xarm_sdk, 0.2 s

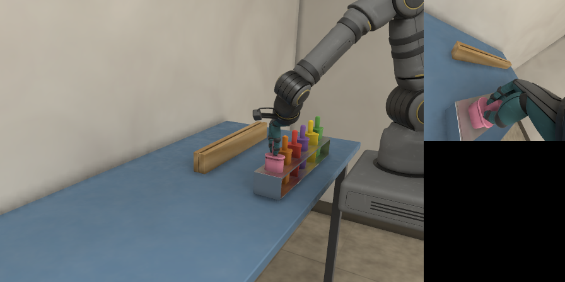R 361 137 127, 1 -3 -100, 52 -85 3, 9, tips 13 28 104, 20 49 105, 5 50 105. Base. Camera 6 1024 452, 50 -81 -30, -85 -53 1
arm.set_servo_cartesian([361.0, 137.4, 127.0, 178.3, 0.5, 31.4])
arm.set_gripper_position(95)
arm.move_thumb(12.9, 27.8, 103.8)
arm.move_index(19.9, 49.2, 104.7)
arm.move_middle(5.2, 49.8, 105.1)
base.move(0.0, 0.0, 0.0)

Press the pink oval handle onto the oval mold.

arm.set_servo_cartesian([361.1, 137.4, 113.7, 178.3, 0.4, 31.5])
arm.set_gripper_position(0)
arm.move_thumb(13.1, 33.8, 102.4)
arm.move_index(19.7, 46.3, 103.9)
arm.move_middle(5.1, 47.1, 103.8)
base.move(0.0, 0.1, 0.0)
